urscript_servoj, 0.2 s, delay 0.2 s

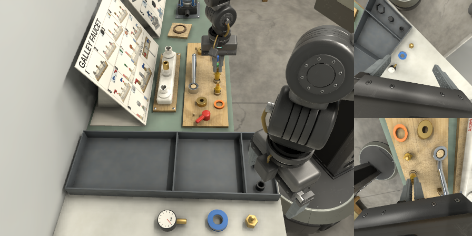R joints 99 34 -118 122 -66 -5 -66, 432 -236 77, 0 0 -100, 87 -49 0, 7. L joints 110 24 -110 78 -83 20 142, 603 250 239, 0 0 -100, 0 100 0, 110. Torso joints 784. Camera 838 406 761, -22 -58 -78, -90 42 -7
servoj([1.7327, 0.5862, -2.0607, 2.1264, -1.1585, -0.0889, -1.1465]) # right
rq_move(239) # right
servoj([1.9282, 0.4268, -1.9125, 1.3618, -1.4557, 0.3559, 2.4705]) # left
rq_move(0) # left
set_torso([0.784])

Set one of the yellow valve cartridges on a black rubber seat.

servoj([1.8444, 0.6195, -2.0054, 2.1798, -1.2198, 0.0286, -0.9912]) # right
rq_move(244) # right
